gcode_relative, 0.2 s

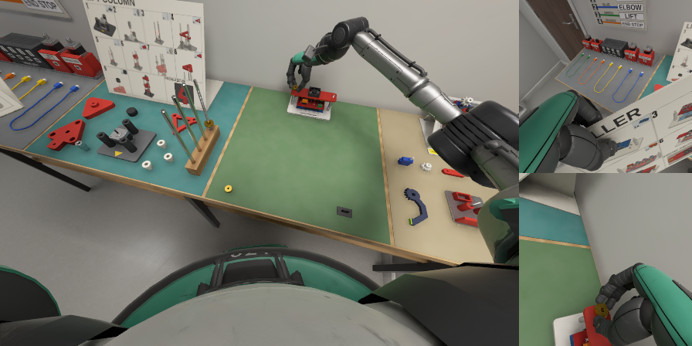R 652 -194 936, 4 2 -100, 87 50 5, 14, tips 15 33 123, 24 62 125, 6 62 124, -10 40 60, -21 40 55. L 343 626 1323, 7 -27 -96, -79 -60 11, 0, tips 15 -35 124, 20 -48 125, 4 -48 124, -12 -48 123, -28 -49 109. Base. Head -6 56. Camera 108 -7 1314, 49 -6 -87, -10 -99 1

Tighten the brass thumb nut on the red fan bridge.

T1 G91 G1 X-0.4 Y0.0 Z0.0 A0.0 B0.0 C-18.9 S0.0
T1 M100 (index) 0.3 -1.4 0.2
T1 M100 (ring) 0.0 0.5 -1.4
T1 M100 (little) -0.2 0.6 -1.3
T2 G91 G1 X0.0 Y0.0 Z0.0 A0.0 B0.0 C0.0 S0.4
